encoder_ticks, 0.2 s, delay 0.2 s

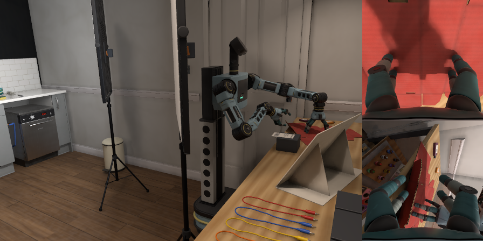R joints 29 13 -73 118 4 -56 31, 360 184 893, 48 74 -47, 26 39 88, 63, tips 19 -40 131, 19 40 131, -19 40 131, -19 -39 131. L joints 71 28 -75 70 -107 90 63, 566 165 837, 0 0 -100, 92 40 0, 112, tips 18 64 131, 19 -66 131, -19 -65 132, -19 65 132. Torso joints 655. Base. Camera 742 -1769 1392, -52 82 -25, 85 53 -4
2375,2191,1213,3393,2095,1409,2403,63,19,-40,131,19,40,131,-19,40,131,-19,-39,131,2859,2363,1193,2841,826,3068,2770,112,18,64,131,19,-66,131,-19,-65,132,-19,65,132,655,0,0,2048

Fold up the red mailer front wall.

2380,2187,1217,3391,2101,1406,2401,64,19,-40,131,19,40,131,-19,40,131,-19,-40,131,2864,2334,1190,2779,822,3055,2737,112,19,66,131,19,-66,132,-19,-66,131,-19,66,131,656,0,0,2048
